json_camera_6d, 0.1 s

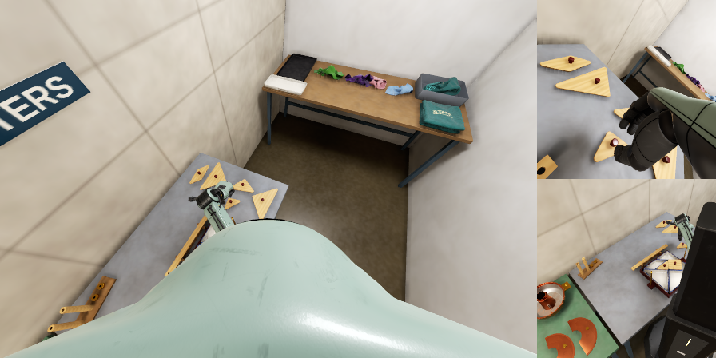R -238 102 979, 0 54 84, 20 -82 53, 30, tips 19 32 148, 31 81 150, 8 81 149, -13 49 79. Base. Camera 1808, 0 -54 -84
{"arm": {"position": [-0.238, 0.102, 0.979], "rotation": [-0.979, -0.169, 0.110, 0.202, -0.823, 0.531], "gripper": 0.030, "thumb": [0.019, 0.032, 0.148], "index": [0.031, 0.081, 0.150], "middle": [0.008, 0.081, 0.149], "ring": [-0.013, 0.049, 0.079]}, "base": [0.000, 0.000, 0.000]}

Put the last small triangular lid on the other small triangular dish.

{"arm": {"position": [-0.226, 0.105, 1.008], "rotation": [-0.976, -0.185, 0.119, 0.220, -0.824, 0.522], "gripper": 0.030, "thumb": [0.020, 0.032, 0.148], "index": [0.031, 0.081, 0.150], "middle": [0.008, 0.082, 0.149], "ring": [-0.013, 0.048, 0.079]}, "base": [0.000, 0.000, 0.000]}
